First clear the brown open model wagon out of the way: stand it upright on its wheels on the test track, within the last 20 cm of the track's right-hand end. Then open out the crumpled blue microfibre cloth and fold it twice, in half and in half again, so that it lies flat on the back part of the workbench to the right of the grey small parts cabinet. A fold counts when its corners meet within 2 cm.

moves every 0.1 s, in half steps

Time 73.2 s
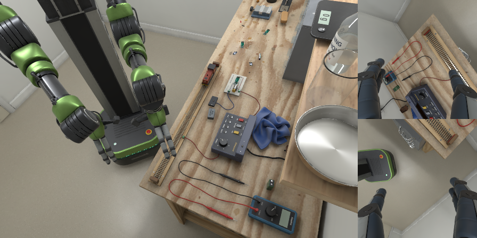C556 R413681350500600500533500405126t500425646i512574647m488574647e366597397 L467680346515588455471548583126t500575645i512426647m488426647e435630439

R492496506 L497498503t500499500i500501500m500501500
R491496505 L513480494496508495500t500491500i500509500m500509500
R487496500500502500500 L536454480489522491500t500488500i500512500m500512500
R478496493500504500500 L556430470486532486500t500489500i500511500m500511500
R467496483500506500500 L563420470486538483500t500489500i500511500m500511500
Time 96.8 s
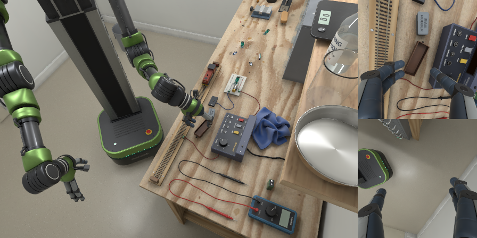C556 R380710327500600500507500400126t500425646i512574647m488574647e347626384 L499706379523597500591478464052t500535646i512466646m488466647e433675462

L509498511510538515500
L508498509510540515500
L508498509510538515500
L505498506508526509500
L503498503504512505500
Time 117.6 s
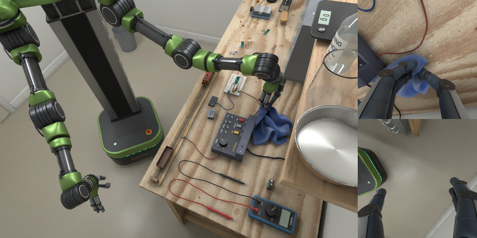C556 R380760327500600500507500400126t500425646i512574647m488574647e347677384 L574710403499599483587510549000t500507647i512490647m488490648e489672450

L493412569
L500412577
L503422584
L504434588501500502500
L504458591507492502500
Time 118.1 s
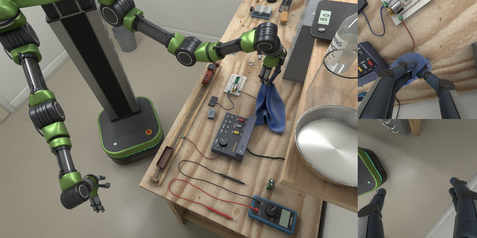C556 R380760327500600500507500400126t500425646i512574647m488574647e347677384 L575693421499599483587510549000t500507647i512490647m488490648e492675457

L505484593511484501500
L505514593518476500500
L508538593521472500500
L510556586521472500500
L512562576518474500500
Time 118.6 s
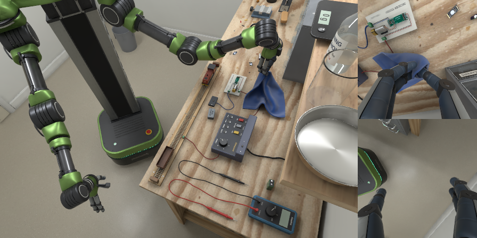C556 R380760327500600500507500400126t500425646i512574647m488574647e347677384 L577699441500600496576502566000t500507647i512491647m488491648e493680464

L513564562
L515564548506492500500
L517566538
L516562531
L511542519
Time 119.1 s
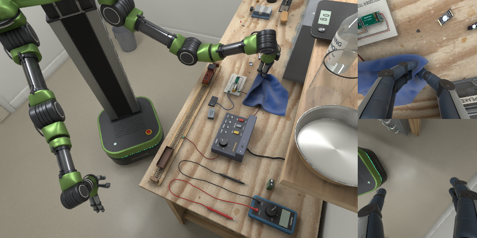C556 R380760327500600500507500400126t500425646i512574647m488574647e347677384 L581714451500600500572500570000t500507647i512491647m488491648e492685469

hold
hold
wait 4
L498496501
hold
hold
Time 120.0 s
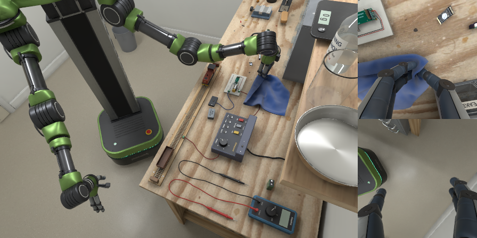C556 R380760327500600500507500400126t500425646i512574647m488574647e347677384 L582715452500600500572500570000t500507647i512491647m488491648e492685469

hold
Lt500484492
Lt500492495i500504497m500506496
Lt500509498i500491499m500492498
Lt500520499i500483500m500483499
Lt500522500i500481501m500481500
hold
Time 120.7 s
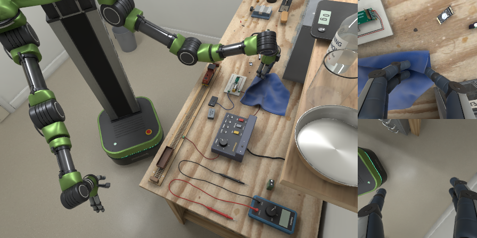C556 R380760327500600500507500400126t500425646i512574647m488574647e347677384 L582715452500600500572500570034t500526646i512475647m488475647e492685469

Lt500507500i500494500m500494500
hold
hold
hold
hold
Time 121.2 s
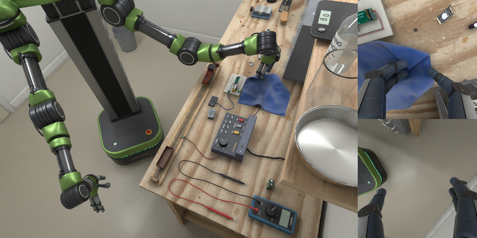C556 R380760327500600500507500400126t500425646i512574647m488574647e347677384 L582715452500600500572500570041t500530646i512472647m488472647e492685469

L497468500t500499500
L493440495t500496500i500503500m500503500
L483426477500504500500t500496499m500503499
L471436457500510500500t500498500i500503500m500503500
L456452433500516500500t500495499i500503500m500503500
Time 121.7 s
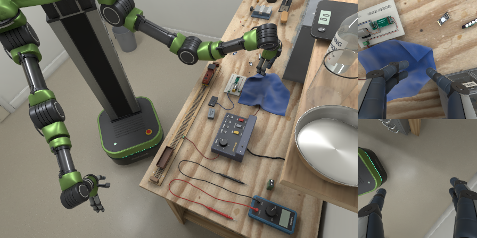C556 R380760327500600500507500400126t500425646i512574647m488574647e347677384 L579704447500600500574500567035t500526645i512474647m488475646e493682467

L445466413500520500500t500500501i500501500m500499500
L438472403500522500500t500501500m500500501
L436474400500524500500t500502500m500499500
L436474400500524500500
L440476404500522500500m500501500
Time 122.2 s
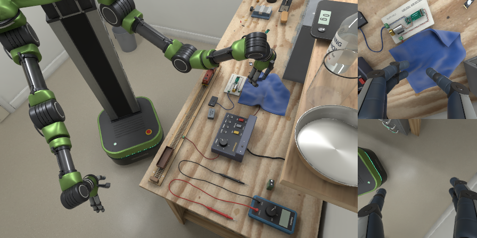C556 R380760327500600500507500400126t500425646i512574647m488574647e347676384 L566698424500600501585499553034t500526645i512475647m488475647e487684456

L457482434500514500500
hold
hold
hold
L486512502500514500500m500501500
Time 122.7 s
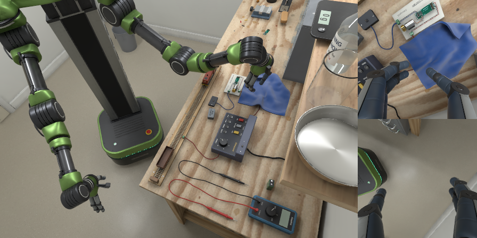C556 R380760327500600500507500400126t500425646i512574647m488574647e347677384 L562697418500600500587499548034t500526645i512475647m488475647e484683452

L470528499500526497500t500496499i500503499m500504499
L462540498500536497500t500498500i500502500m500502500
L460542500500538497500t500496499i500503499m500504499
L463542500500538497500t500501500i500499500m500500501
L463544500500538497500t500500501i500500501m500499500
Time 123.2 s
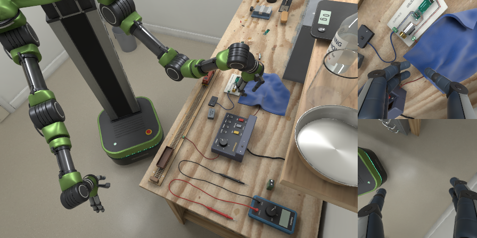C556 R380760327500600500507500400126t500425646i512574647m488574647e347677384 L554706418503600501597497523029t500524645i512477646m488478647e477696455

L463544500502536499500t500501501i500499501
L466546500502534499500
L474548501500522500500
L486550502
L494542502
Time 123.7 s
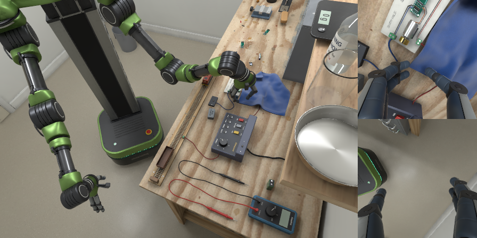C556 R380760327500600500507500400126t500425646i512574647m488574647e347676384 L549717417503600501600497504030t500524646i512477647m488477646e470706460

L498532501
L498518501
hold
hold
L497502503500502500500
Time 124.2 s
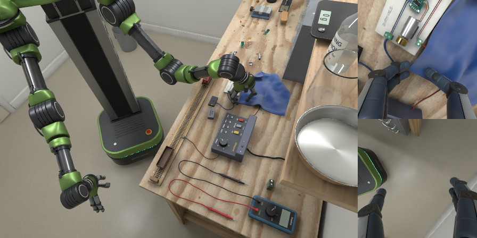C556 R380760327500600500507500400126t500425646i512574647m488574647e347676384 L549720417504600500600496504030t500524645i512477647m488477646e469707461

hold
L498502501500500500500
hold
hold
Lt500495500i500505500m500505500
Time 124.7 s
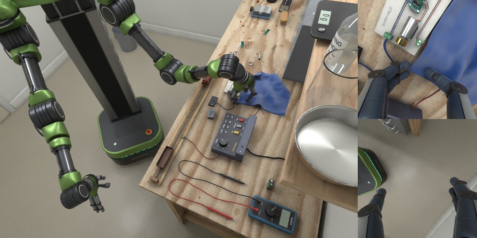C556 R380760327500600500507500400126t500425646i512574647m488574647e347676384 L549720417504600500600496504030t500524645i512477647m488477646e468708461

hold
Li500505500
Lt500495500i500505500m500505500
Lt500495500i500505500m500505500
Li500505500m500505500
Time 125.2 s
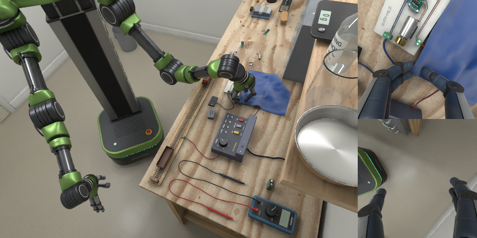C556 R380760327500600500507500400126t500425646i512574647m488574647e347676384 L549720417504600500600496504016t500517645i512484647m488484647e468708461

Lt500495500i500505500m500505500
Lt500495500i500505500m500505500
L496502501i500505500m500505500
Lt500495500i500505500m500505500
Lt500495500i500506500m500505500
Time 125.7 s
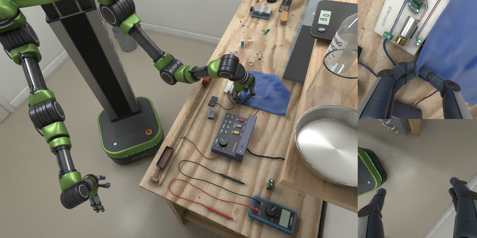C556 R380760327500600500507500400126t500425646i512574647m488574647e347676384 L549720417504600500600496504004t500512645i512491647m488491647e468708461

Li500506500m500505500
Lt500501500i500506500m500505500
Lt500501500i500507499m500506500
Li500507499m500507500
Lt500495499i500505498m500503498
Lt500489496i500508496m500507496
Lt500484494i500512494m500510494
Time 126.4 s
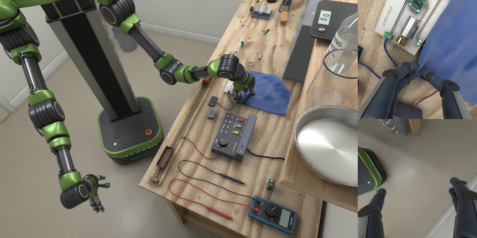C556 R380760327500600500507500400126t500425646i512574647m488574647e347676384 L549720417504600500600496504000t500512646i512496648m488496647e468708461

hold
Lt500485494
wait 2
L502478480500494503500
L506454458500488506500
L515436440497484503500
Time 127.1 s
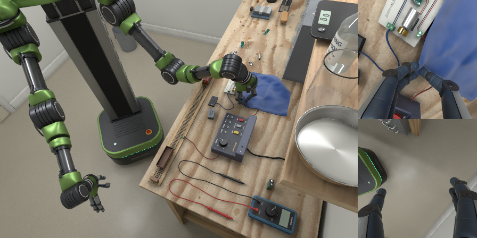C556 R380760327500600500507500400126t500425646i512574647m488574647e347677384 L550716413502600500600498508000t500511646i512496648m488496647e471704458

L521432435496484498500
L531436434491484492500
L541440431487484485500
L548450427482486479500
L551460425479488476500
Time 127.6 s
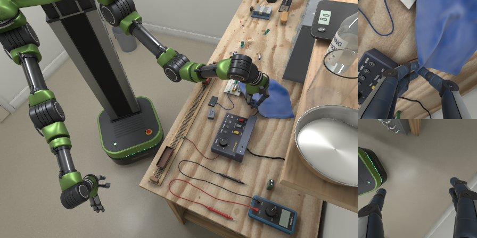C556 R380760327500600500507500400126t500425646i512574647m488574647e347677384 L560703396511599492597490521000t500511646i512496647m488495647e477689448

L555474422476490475500
L556488421475490474500
L557504422475492474500
L554518425478494474500
L553530429481494477500
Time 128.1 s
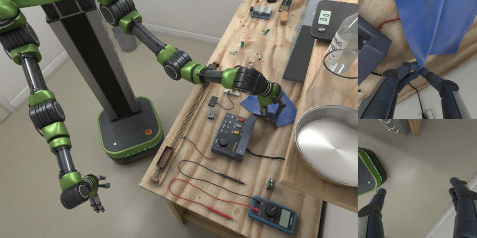C556 R380760327500600500507500400126t500425646i512574647m488574647e347677384 L573703378530593477593477530000t500511646i512496647m488496647e478681442

L549538434479494478500
L541546447482496481500
L536550459484500482500
L525544471489502483500
L516534481491502487500
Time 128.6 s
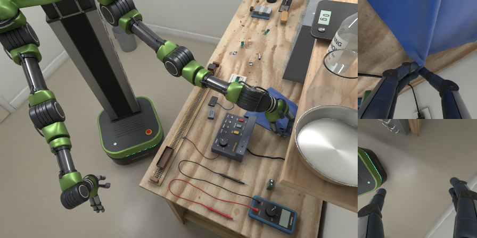C556 R380760327500600500507500400126t500425646i512574647m488574647e347677384 L583713367542585467589469535000t500511646i512496647m488496647e480672439

L505518493494500492500
L500506500
hold
hold
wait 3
L494496505
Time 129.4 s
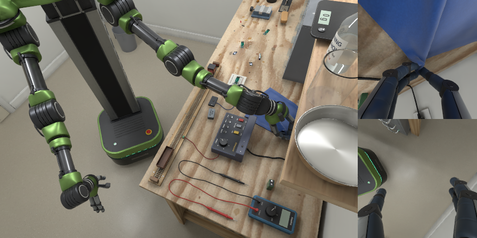C556 R380760327500600500507500400126t500425646i512574647m488574647e347677384 L584715366544583466588468535000t500511646i512496647m488496647e480670438

L492496506
hold
hold
L495496504
hold
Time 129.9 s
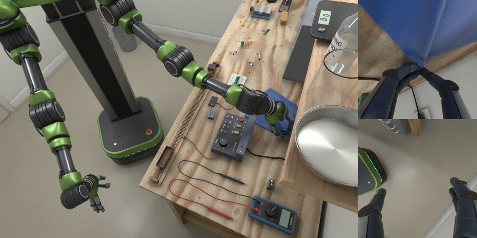C556 R380760327500600500507500400126t500425646i512574647m488574647e347677384 L584715366544583466588468535000t500511646i512496647m488496647e480672439

hold
Lt500488494i500508495m500508495
Lt500498497i500498498m500498498
Lt500508499i500486499m500487499
Lt500513500i500483500m500483500
Lt500514502i500482501m500483501
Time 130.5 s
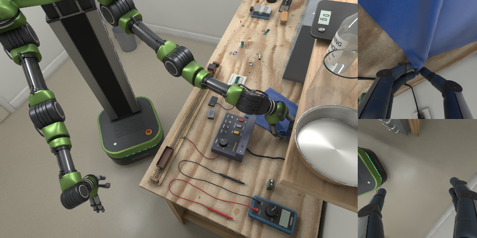C556 R380760327500600500507500400126t500425646i512574647m488574647e347677384 L584715366544583466588468535013t500516644i512487646m488486646e480671439

Lt500508501i500490501m500491501
Lt500502500i500497500
hold
Lt500499500
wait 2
L495466507
L495436512501500502500t500501500i500499500
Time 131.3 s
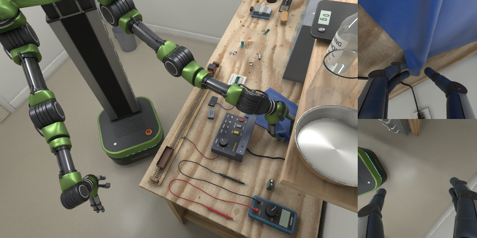C556 R380760327500600500507500400126t500425646i512574647m488574647e347677384 L584714366544583466588468535028t500523645i512478646m488478647e480672439

L493422532504496507500
L491430555509492516500
L492440580514486525500
L492450599516484531500
L493458609517482533500
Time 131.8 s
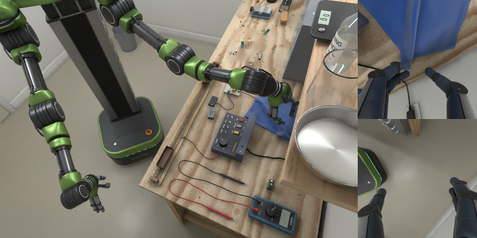C556 R380760327500600500507500400126t500425646i512574647m488574647e347677384 L583700379535590475589477540030t500524645i512477646m488478647e483671442

L494470616517482533500
L496478616516480531500
L499490619515478527500
L502500622514476525500
L504508622514476522500
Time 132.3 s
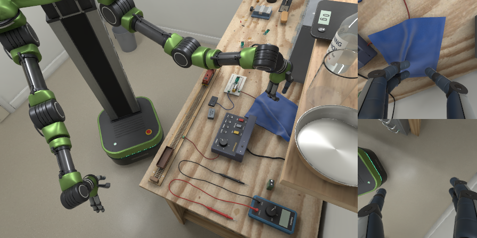C556 R380760327500600500507500400126t500425646i512574647m488574647e347677384 L582696406516598490585492552030t500524645i512477646m488478647e489668449

L505510617514476522500
L504510607513478521500
L502506580507486515500
L499502551
L497500524
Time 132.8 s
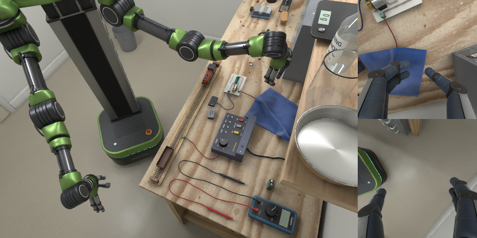C556 R380760327500600500507500400126t500425646i512574647m488574647e347677384 L583699427503600498578499563030t500524645i512477646m488478647e494668457

hold
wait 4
L497498500
hold
hold
hold
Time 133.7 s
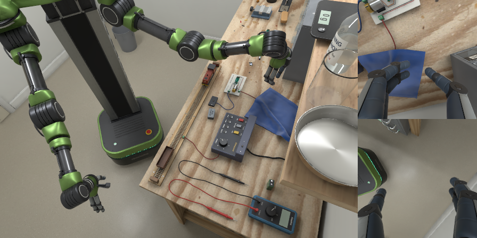C556 R380760327500600500507500400126t500425646i512574647m488574647e347677384 L583699428503600498578498563030t500524645i512477646m488478647e494668457

L511538504493500504500t500501500i500499500m500499500
L521578506487502506500
L522598507485502507500
L512588505m500499500
L504564505
